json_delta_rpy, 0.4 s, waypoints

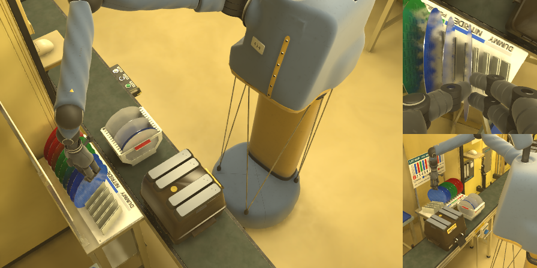R 879 -263 308, -1 6 -100, -19 98 6, 0, tips 0 -9 176, 15 9 177, -15 8 177. Base. Camera 1188 581 1811, -41 -36 -84, -68 73 2

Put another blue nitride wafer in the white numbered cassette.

{"arm": {"position": {"x": -0.5, "y": -0.1, "z": 24.3}, "rotation": {"roll": 0.7, "pitch": -0.1, "yaw": 0.0}, "thumb": {"thumb_x": 0.0, "thumb_y": 15.8, "thumb_z": -7.9}, "index": {"index_x": 0.0, "index_y": -11.9, "index_z": -5.9}, "middle": {"middle_x": 0.0, "middle_y": -11.9, "middle_z": -5.7}}}
